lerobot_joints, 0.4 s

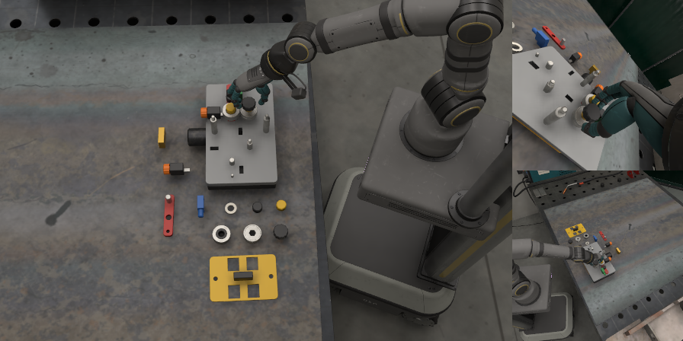R joints -42 3 -30 121 22 22 -28, 465 123 104, -1 0 -100, 92 39 -1, 36, tips 13 15 104, 20 63 105, 6 64 105. Torso joints 505. Base. Camera 216 764 1215, 14 -40 -91, -93 -36 1
{"j1.pos": -42.2, "j2.pos": 2.5, "j3.pos": -30.3, "j4.pos": 121.4, "j5.pos": 21.6, "j6.pos": 21.7, "j7.pos": -28.3, "grip.pos": 45, "thumb_x.pos": 12.7, "thumb_y.pos": 14.6, "thumb_z.pos": 104.3, "index_x.pos": 20.2, "index_y.pos": 63.4, "index_z.pos": 105.4, "middle_x.pos": 5.7, "middle_y.pos": 63.5, "middle_z.pos": 105.1, "t1.pos": 505.5, "forward.pos": 0.0, "left.pos": 0.0, "turn_left.pos": 0.0}

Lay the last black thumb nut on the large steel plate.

{"j1.pos": -54.3, "j2.pos": 3.4, "j3.pos": -32.3, "j4.pos": 120.7, "j5.pos": -35.4, "j6.pos": 28.4, "j7.pos": 57.9, "grip.pos": 45, "thumb_x.pos": 12.3, "thumb_y.pos": 14.1, "thumb_z.pos": 104.3, "index_x.pos": 19.4, "index_y.pos": 64.0, "index_z.pos": 105.3, "middle_x.pos": 5.7, "middle_y.pos": 64.0, "middle_z.pos": 105.0, "t1.pos": 505.5, "forward.pos": 0.1, "left.pos": 0.0, "turn_left.pos": 0.0}
